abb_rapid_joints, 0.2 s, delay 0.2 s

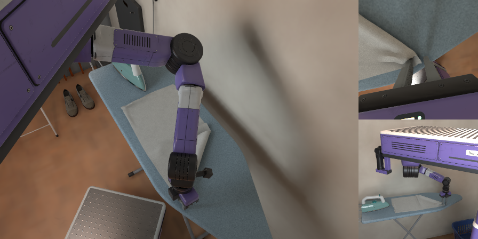R joints 61 77 113 107 111 72 52, 147 -411 899, 0 0 -100, -71 -70 0, 27. Torso joints 560. Camera -186 -484 1814, 59 15 -79, 23 -97 -1
MoveAbsJ [60.9,76.5,113.5,106.6,110.8,72.4,52.0], vmax, fine, tool0;
g_MoveTo 27.2;
Set_torso [560.3];

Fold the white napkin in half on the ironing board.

MoveAbsJ [61.3,76.5,113.3,106.1,110.7,72.4,52.1], vmax, fine, tool0;
